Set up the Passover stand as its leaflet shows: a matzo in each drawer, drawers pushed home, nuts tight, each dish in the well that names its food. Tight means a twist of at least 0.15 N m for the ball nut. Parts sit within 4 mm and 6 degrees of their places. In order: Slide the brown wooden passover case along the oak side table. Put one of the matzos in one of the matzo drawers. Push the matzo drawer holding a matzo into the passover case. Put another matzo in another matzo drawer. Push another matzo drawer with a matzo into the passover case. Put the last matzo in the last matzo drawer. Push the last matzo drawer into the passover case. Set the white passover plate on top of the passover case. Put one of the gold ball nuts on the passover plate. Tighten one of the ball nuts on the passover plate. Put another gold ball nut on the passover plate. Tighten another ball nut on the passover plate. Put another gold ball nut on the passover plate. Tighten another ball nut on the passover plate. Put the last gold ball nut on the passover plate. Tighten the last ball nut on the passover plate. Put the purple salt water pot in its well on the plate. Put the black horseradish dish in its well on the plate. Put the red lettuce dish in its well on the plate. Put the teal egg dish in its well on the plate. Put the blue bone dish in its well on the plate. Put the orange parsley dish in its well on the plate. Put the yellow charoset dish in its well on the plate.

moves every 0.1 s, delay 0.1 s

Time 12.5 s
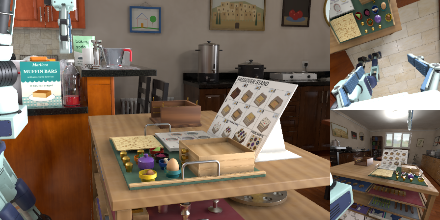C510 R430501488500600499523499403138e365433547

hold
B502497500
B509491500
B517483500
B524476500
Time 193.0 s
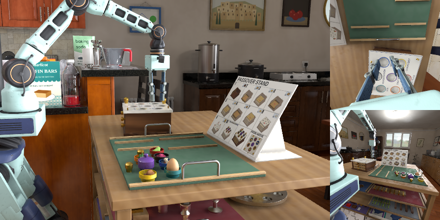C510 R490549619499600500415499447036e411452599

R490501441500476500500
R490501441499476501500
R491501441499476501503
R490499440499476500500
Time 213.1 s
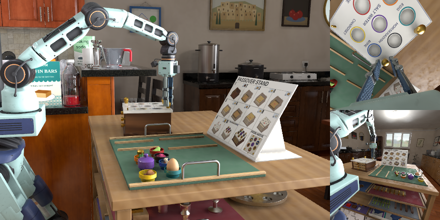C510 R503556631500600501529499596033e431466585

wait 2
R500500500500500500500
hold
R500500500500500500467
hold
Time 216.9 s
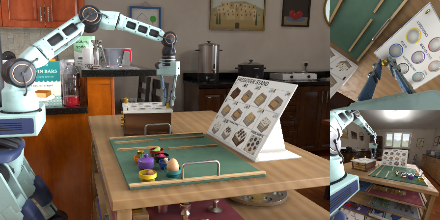C510 R503556631499600500409499540023e420467611

R500498501500507500515
R500498501500479500510
R500498501501456500500
R500500499500447500500
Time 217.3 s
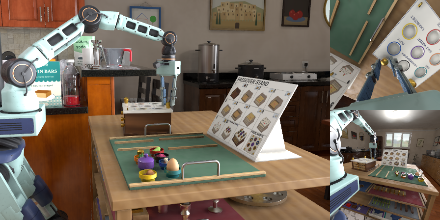C510 R503555631499600500407499536033e420467612

R500501499500445500500
R499501500500445500500
R500501499500445500500
R500500499500445500500
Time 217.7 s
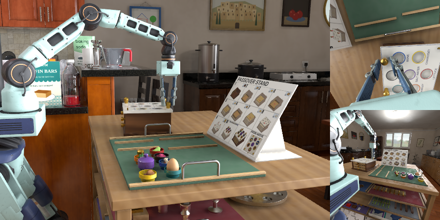C510 R503556631499600499416499446033e422465606

R500499500501446500500
R500500500501446500500
R500501500500446500500
R500501500500445500500
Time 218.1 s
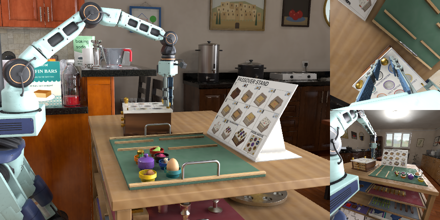C510 R503556631500600499483499402033e423464601

R500500500500446500500
R500500500500445500500
R500500500500445500500
R500500500500445500500
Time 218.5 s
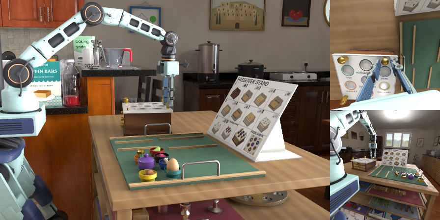C510 R503556631501600499560499420033e425464597

R500500500500445500500
R500500500500445500500
R500500500500446500500
R500500500500445500500
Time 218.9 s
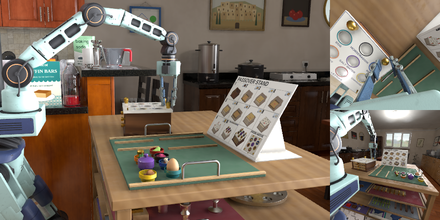C510 R503556631501600500598499480033e427464593

R500500501500445500500
R500500501500445500500
R500500500500445500500
R500500499500445500500
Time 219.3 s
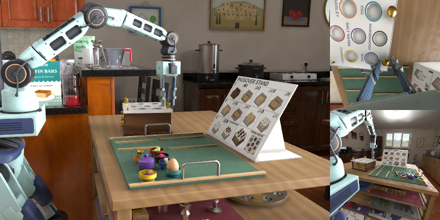C510 R503556631501600500581499559033e429465589

R500500500501446500500
R500500500501446500500
R500500500500449500500
R500500500500469500500
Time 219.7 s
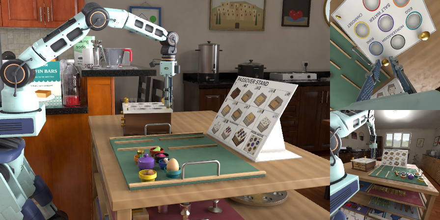C510 R503556631500600501503499600033e432467583

R500500500500490500500
hold
R500500501500500500500
R500500500500500500467
R500500500
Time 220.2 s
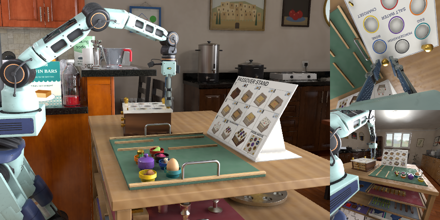C510 R503556631500600501494499600033e432468583

hold
hold
hold
hold
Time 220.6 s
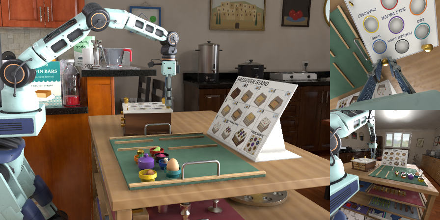C510 R503556631500600501494499600023e432468583

R500500500500504500500
R500500500500523500500
R500500500500543500500
R500500500500552500500
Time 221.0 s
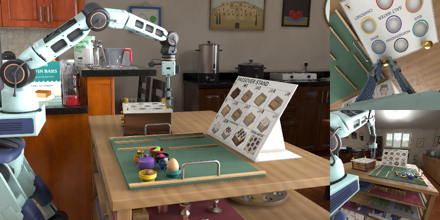C510 R503556631500600501509499600023e432467584

R500500500500554500500
R500500499500554500500
R500500499499555500500
R500500499499554500500
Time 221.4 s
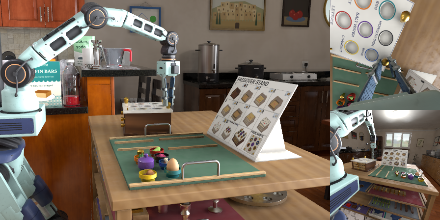C510 R503556631501600501577499563023e430465588

R500500499499554500500
R500500499500554501500
R499500498500554501500
R499500498499555501500
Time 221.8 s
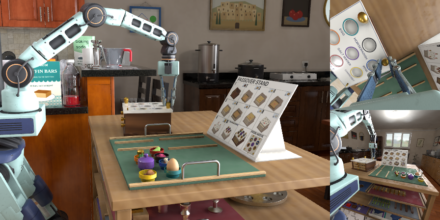C510 R504556631501600501597499477023e427464593

R499500499499554501500
R498499499499555501500
R498499499499554500500
R498499499499554500500
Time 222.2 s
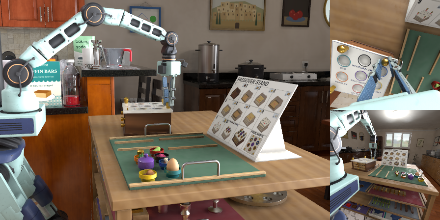C510 R504556631500600500558500419023e425464597

R498499499500554501500
R498499499500555501500
R498500500500554501500
R498500500500554501500
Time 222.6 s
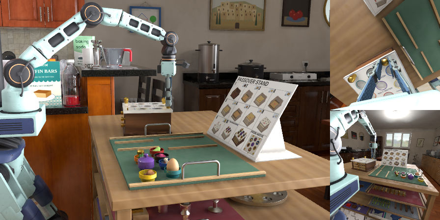C510 R504556631500600500480500402023e424464601

R499500500500553500500
R499500500499548500500
R500500500499544500500
R500500499500540500500e496503511
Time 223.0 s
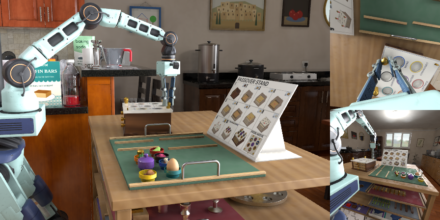C510 R503556631499600500413499451024e422465606

R500499499500540500500
R499500500500540500500
R499500500500537500500
R499500500500523501500
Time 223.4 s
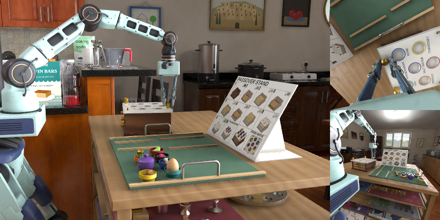C510 R503556631499600501400499508024e420466610

R499500500500509501500
hold
hold
R499500500500500500514
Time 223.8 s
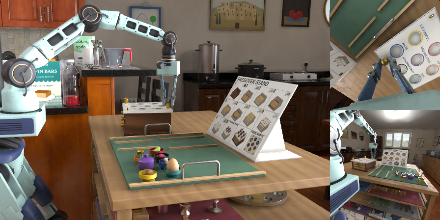C510 R503556631499600501402499521024e420467611

R499500500500500500512
hold
hold
R500498499
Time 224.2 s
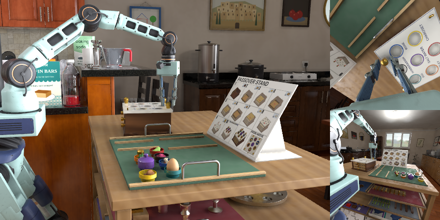C510 R503556631499600501402499521036e420467611

R499489497500497500500
R497481491500492500500
R492488474500478500500
R487502456500464500500
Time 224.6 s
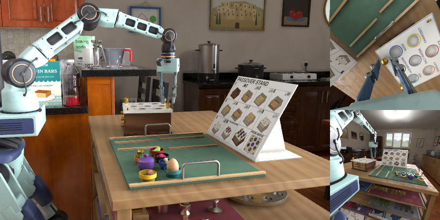C510 R503552629499600501401499516036e419464609

R485510449500458500500
R485512449500456500500
R486512449499456500500
R487511448499456500500
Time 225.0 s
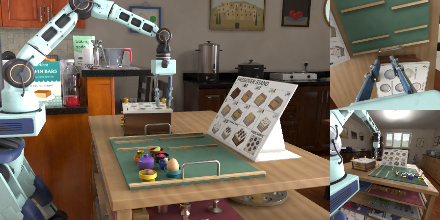C510 R496555606499600500413500450036e414453594

R487511449500456501500
R486512449500456501500
R487512448500456500500
R487511448500456500500
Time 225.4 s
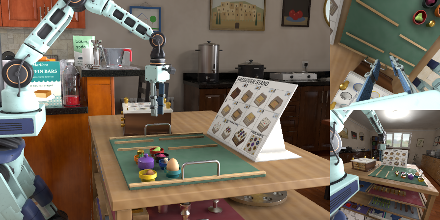C510 R490560583499600500462500407036e413448580

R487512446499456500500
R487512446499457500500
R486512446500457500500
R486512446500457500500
